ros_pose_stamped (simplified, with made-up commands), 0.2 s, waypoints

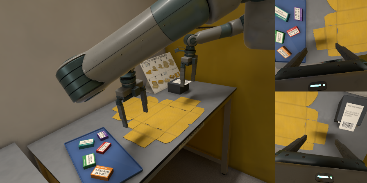R 577 -225 133, 4 9 -100, 15 -99 -8, 128. L 505 266 133, 1 -7 -100, 12 -99 7, 128. Base. Camera -135 725 584, 74 -56 -38, -64 -76 -12
right_pose: {position: {x: 0.5771, y: -0.2245, z: 0.1325}, orientation: {x: -0.996, y: -0.073, z: -0.022, w: 0.043}}
right_gripper: {position: 0.1280}
left_pose: {position: {x: 0.5054, y: 0.2660, z: 0.1329}, orientation: {x: 0.998, y: 0.060, z: 0.001, w: 0.036}}
left_gripper: {position: 0.1280}
base: {forward: 0.0000, left: 0.0000, turn_left: 0.000}

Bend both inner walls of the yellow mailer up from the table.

right_pose: {position: {x: 0.5675, y: -0.2274, z: 0.1326}, orientation: {x: -0.997, y: -0.062, z: -0.001, w: 0.035}}
left_pose: {position: {x: 0.5055, y: 0.2661, z: 0.1328}, orientation: {x: 0.998, y: 0.060, z: 0.001, w: 0.036}}
base: {forward: -0.0001, left: 0.0001, turn_left: 0.000}
